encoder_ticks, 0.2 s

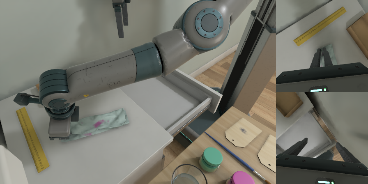R joints 47 -4 -47 82 33 -116 54, 599 64 910, 0 0 -100, 0 -100 0, 128. L joints 44 38 -18 37 56 -66 -9, 724 597 783, 34 -14 -93, 24 -94 23, 14. Torso joints 811. Camera 425 882 1268, 10 -71 -69, -99 -11 -4
2579,1997,1517,2977,2423,733,2661,128,2547,2481,1843,2467,2684,1295,1950,14,811

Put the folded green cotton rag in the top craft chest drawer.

2579,1997,1517,2977,2423,733,2662,128,2530,2497,1842,2521,2680,1275,1975,18,811
